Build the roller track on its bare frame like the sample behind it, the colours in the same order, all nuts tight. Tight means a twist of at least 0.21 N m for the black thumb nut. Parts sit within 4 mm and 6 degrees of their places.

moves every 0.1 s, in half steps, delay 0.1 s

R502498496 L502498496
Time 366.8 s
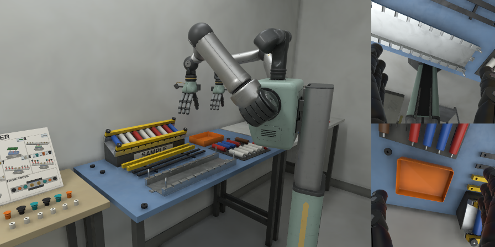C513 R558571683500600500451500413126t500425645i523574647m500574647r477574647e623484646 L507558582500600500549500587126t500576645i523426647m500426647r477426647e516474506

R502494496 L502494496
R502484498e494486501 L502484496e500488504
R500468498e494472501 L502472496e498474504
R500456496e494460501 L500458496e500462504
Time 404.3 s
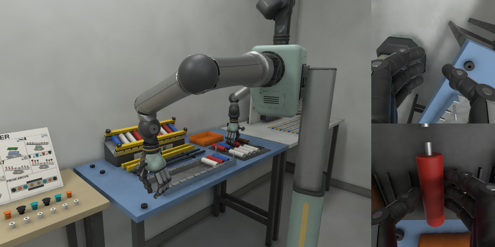C513 R586635680504600504424505435029t500475645i523522647m500522647r477522647e637513663 L473610459506600498413506549024t500522645i523480647m500480647r477480647e508505410

Rt500507498i500497499m500498500r500498500
Rt500513497i500496499m500496499r500496499
Rt500515495i500493498m500494498r500494498
R502496498t500513496m500493498r500493498
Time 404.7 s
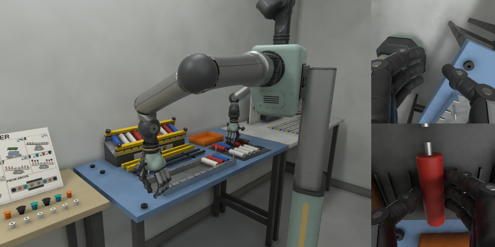C513 R587635680504600504424505435027t500478645i523522647m500522647r477522647e637513663 L473610459506600498413506549024t500522645i523480647m500480647r477480647e508505410

R502480498i500491497r500492498
R499458494
R490432479
R478414462502500500500m500493498
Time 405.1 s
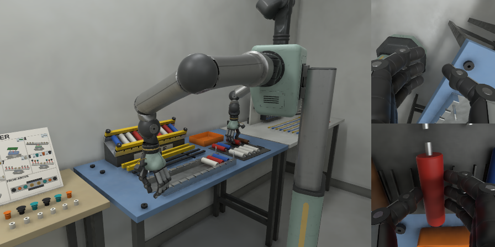C513 R586627678504600504424505435026t500478645i523522647m500522647r477522647e641510663 L473610460506600498413506549024t500522645i523480647m500480647r477480647e508505410

R466418445502498498500
R458436432502498496500
R451460417e449490510
R446482409502500498500e433492511
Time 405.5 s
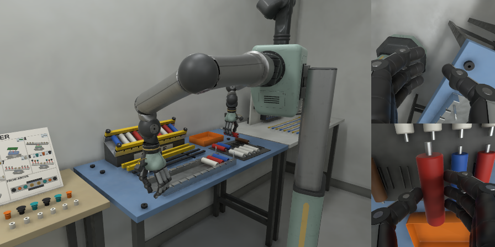C513 R577613664505600505425508435026t500478645i523521647m500522646r477522647e637507664 L473610459506600498413506549024t500522645i523480647m500480647r477480647e508505410

R445494405504498496500
R447498403
R447498405502498498500
R450500407502498498500
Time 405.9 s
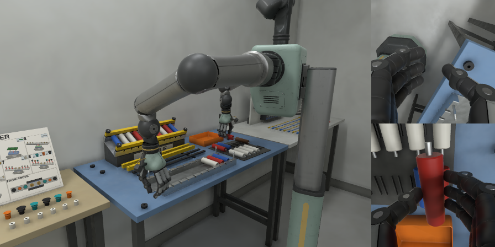C513 R565613643508599508426511434026t500478645i523521647m500522646r477522647e619508665 L473611459506600498413506549024t500522645i523480647m500480647r477480647e508505410

R450500407502498498500e386494486
R451500405502500496500e377486477
R450498407502500496500e374484466
R450498407502498498500e376482455
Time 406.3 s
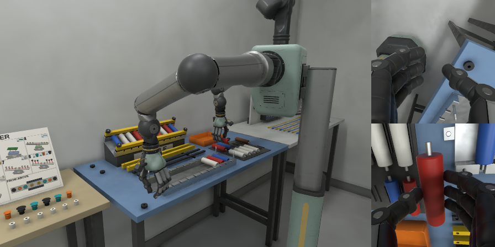C513 R554613623510599509426514434026t500478645i523521647m500522646r477522647e593506659 L473611459506600498413506549024t500522645i523480647m500480647r477480647e508505409

R448498409502498498500e386488448
R448498407e384486434 Le496498502
R446498409502500498500e394490429
R444496412504498498500e403504424
